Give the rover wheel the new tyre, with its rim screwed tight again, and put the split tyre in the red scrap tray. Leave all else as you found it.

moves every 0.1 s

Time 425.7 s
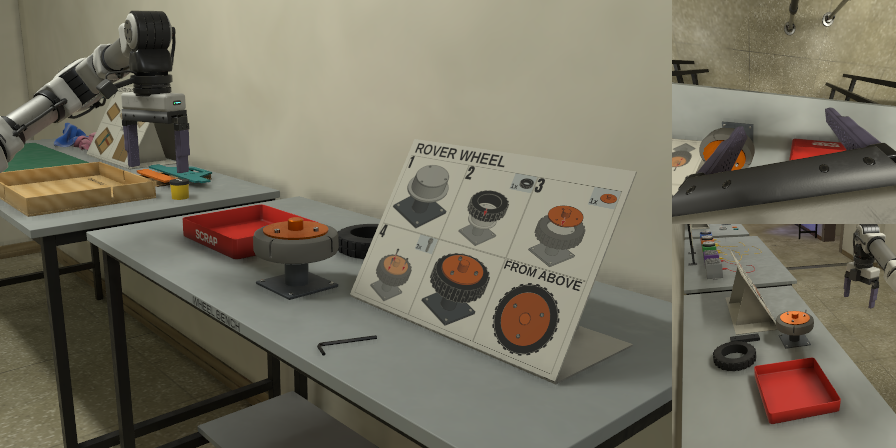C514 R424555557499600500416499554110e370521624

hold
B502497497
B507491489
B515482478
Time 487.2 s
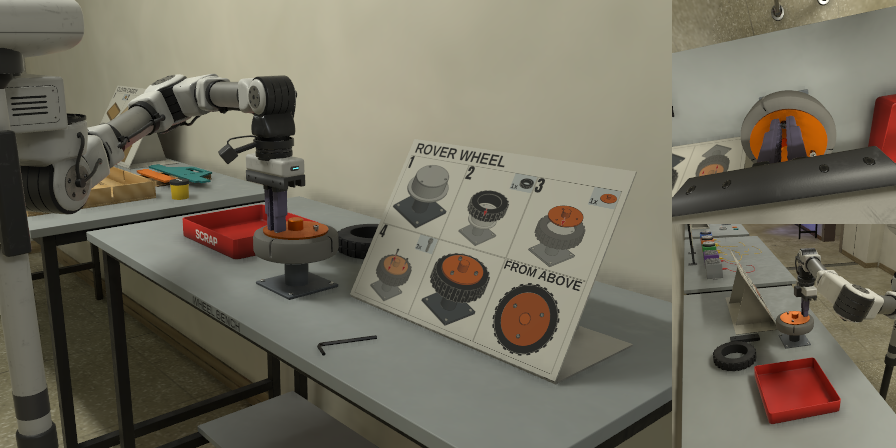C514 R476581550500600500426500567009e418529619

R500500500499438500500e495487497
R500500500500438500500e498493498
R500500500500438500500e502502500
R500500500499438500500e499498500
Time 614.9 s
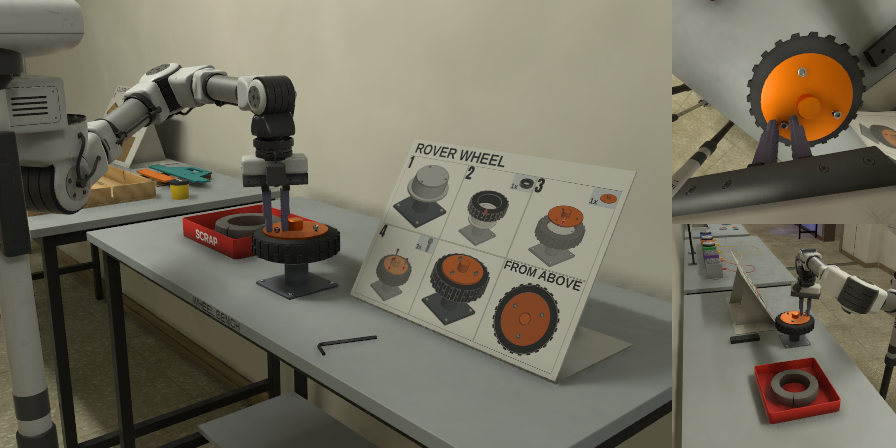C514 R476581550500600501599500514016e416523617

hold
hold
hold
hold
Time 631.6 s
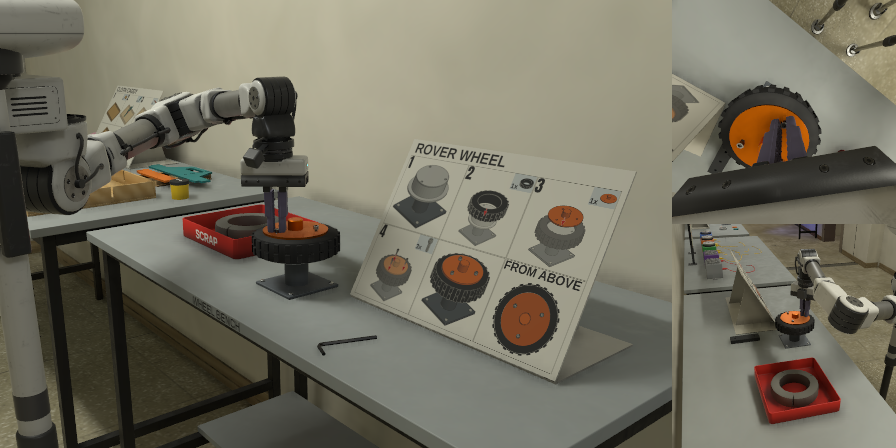C514 R476582550500600500400500510008e421538620

R500500501501562500500e499498500
R500500501501561500500e500497499
R500500501501562500500e500500500
R500500501501562500500e501502500
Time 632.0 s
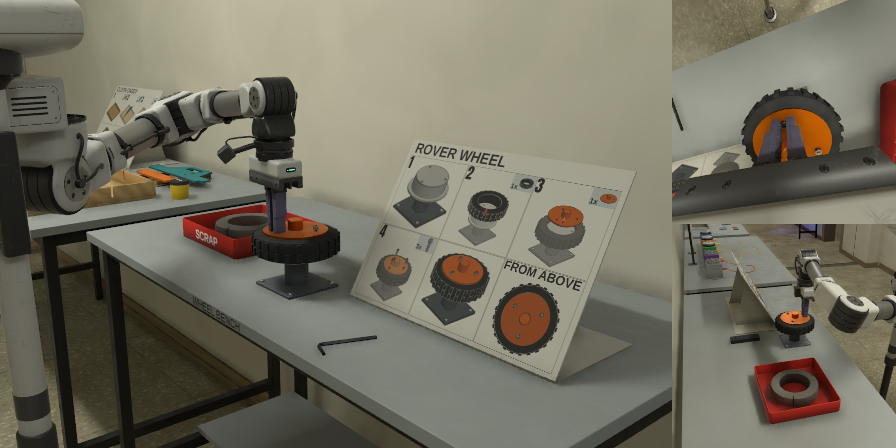C514 R476582550500600500445500584008e421537620

R500500501501562500500e500497499
R500500501501562500500
R500500501501562500500
R500500501501549500500
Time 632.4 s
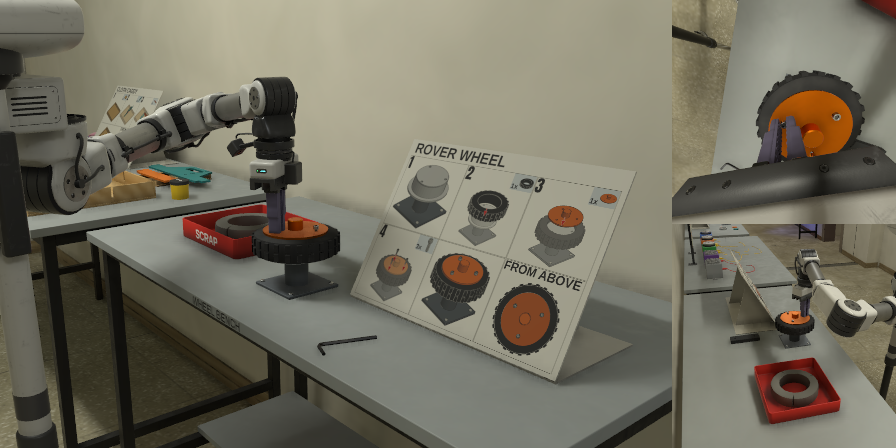C514 R476582550500600500541500591008e422540620

R500500501501525500500
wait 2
R500500501500499500514
R500500501500499500507
hold
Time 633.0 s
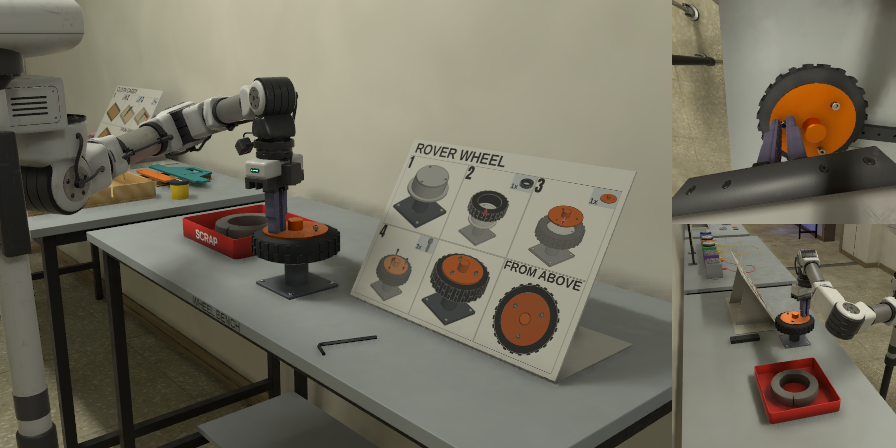C514 R476582550500600500552500586008e422543620

hold
hold
hold
R500500499500496500500
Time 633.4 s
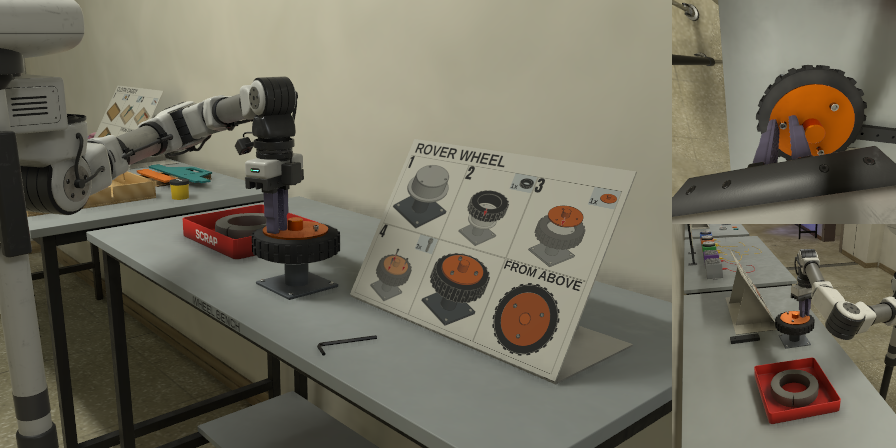C514 R476582550500600500551500586015e422543620

R500500499500476500500
R500500500500453500500
R500500500500441500500
R500500500500439500500
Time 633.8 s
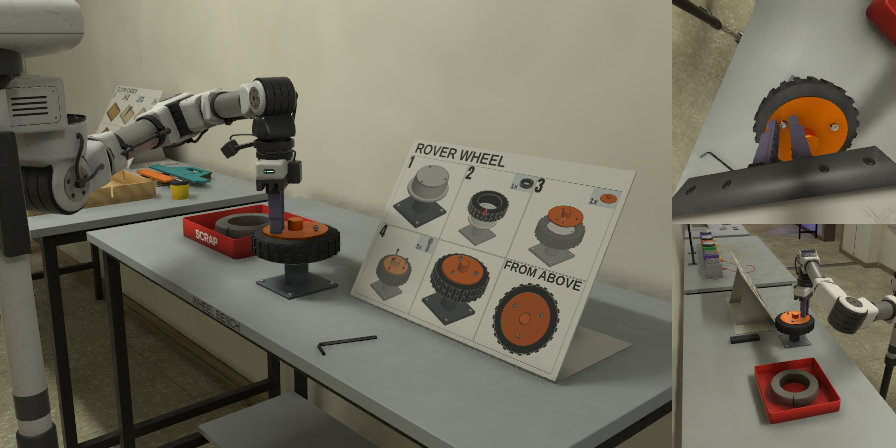C514 R476582550500600501498499600015e421537620

R500500500499439499500e491476497
R500500500499440499500
R500500500499440500500
R500499500499439500500e495485497
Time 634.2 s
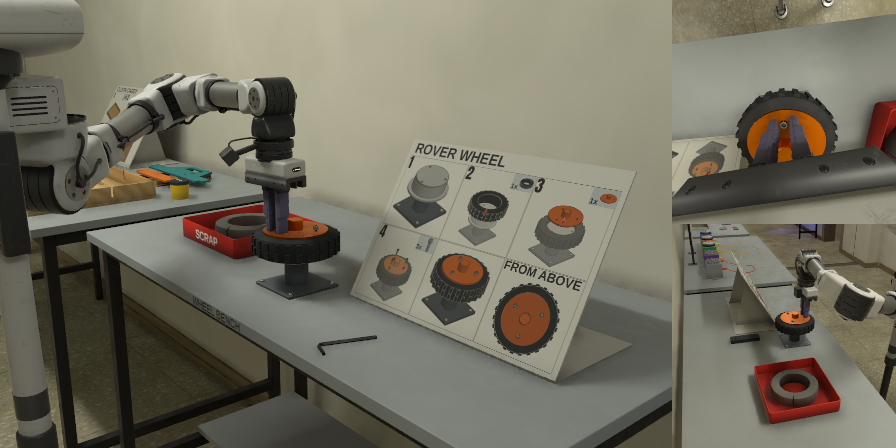C514 R476582550500600500422500562015e417527618

R500500500499439500500e497492498
R500500500499439500500e499499500
R500500500500439500500e500498499
R500500500500439500500e502504501
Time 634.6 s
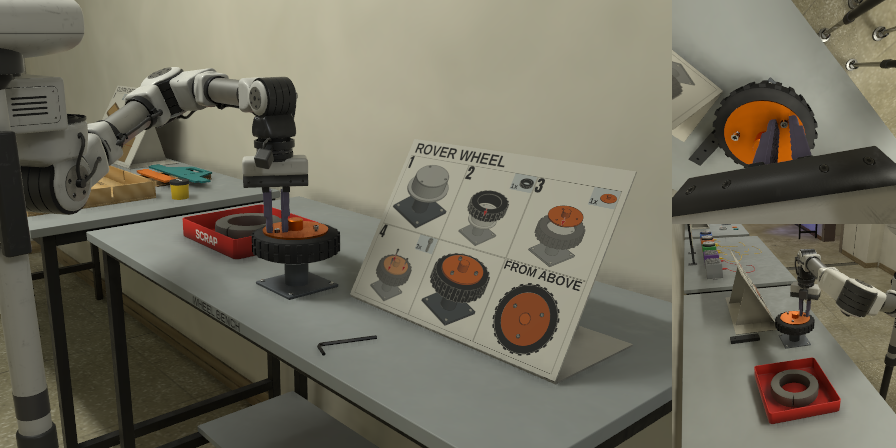C514 R476582550500600500402500479015e417525618

R500500499500440499500e500500500
R500500500499440499500e500503501
R500500500499439500500e498497500
R500500500499439500500e500501500
